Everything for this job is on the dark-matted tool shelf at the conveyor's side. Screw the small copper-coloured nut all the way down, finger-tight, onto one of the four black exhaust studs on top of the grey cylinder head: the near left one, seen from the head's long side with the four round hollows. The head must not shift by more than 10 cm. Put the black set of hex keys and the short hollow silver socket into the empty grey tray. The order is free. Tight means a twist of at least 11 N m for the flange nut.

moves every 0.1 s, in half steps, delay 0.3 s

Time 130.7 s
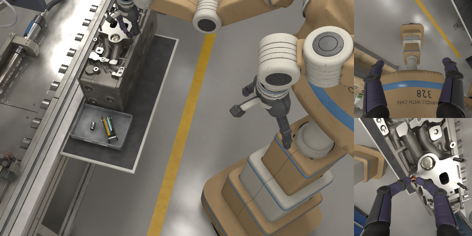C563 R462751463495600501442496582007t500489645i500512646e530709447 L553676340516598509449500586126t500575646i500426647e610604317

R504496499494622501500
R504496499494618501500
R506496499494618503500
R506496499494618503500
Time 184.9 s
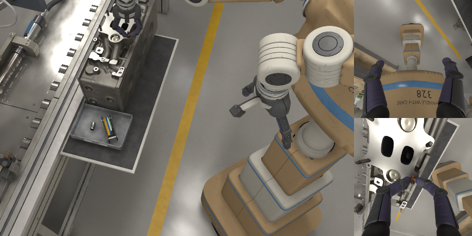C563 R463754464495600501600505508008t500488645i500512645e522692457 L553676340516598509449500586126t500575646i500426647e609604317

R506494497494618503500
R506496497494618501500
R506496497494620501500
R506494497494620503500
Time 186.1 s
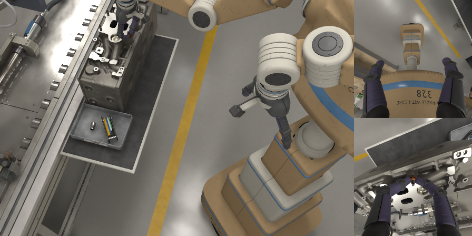C563 R463754462495600501426497433008t500488645i500512646e529707446 L553676340516598509449500586126t500575646i500426647e609604317

R504496499494620501500
R504496499494620501500
R506496499494620503500
R506496499494622503500
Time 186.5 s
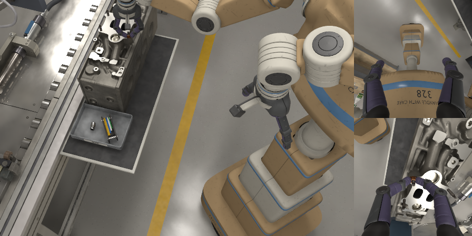C563 R462754462495600501402495517008t500488645i500512646e531709446 L553676340516598509449500586126t500575646i500426647e610604316

R506496499494622501500
R506496499494622501500
R506496499494620501500
R506496499494618501500
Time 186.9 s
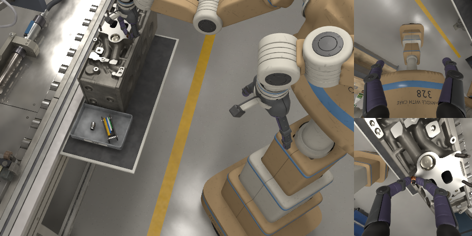C563 R462754463494600501442496582008t500489645i500512646e531710446 L553676340516598509449500586126t500575646i500426647e610604317

R506496499494620501500
R506496499494618501500
R506496499494620499500
R506496499494620499500
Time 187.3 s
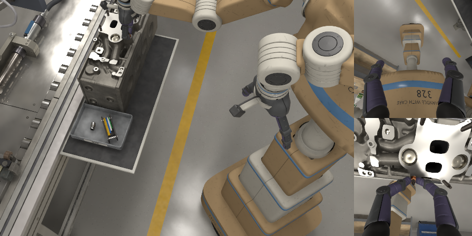C563 R462754463494600501539502592008t500489645i500512646e529708447 L553676340516598509449500586126t500575646i500426647e610604317

R506496497494622501500
R506496499494622501500
R506496499494620501500
R506496499494618501500
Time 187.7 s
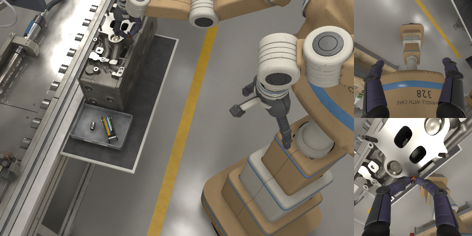C563 R463754463494600501596505527008t500488645i500512646e526703446 L553676340516598509449500586126t500575646i500426647e609604317

R506494499494618499500
R506494499496592499500
R506496499498542498500
R506496499500510500500
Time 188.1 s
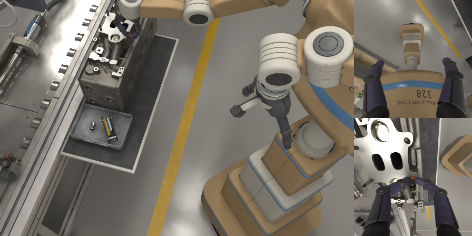C563 R463754463494600501580505441007t500488645i500512645e520696442 L553676340516598509449500586126t500575646i500426647e609604317

hold
hold
Rt500504499i500493498
R506494499500500500500t500501500i500499500
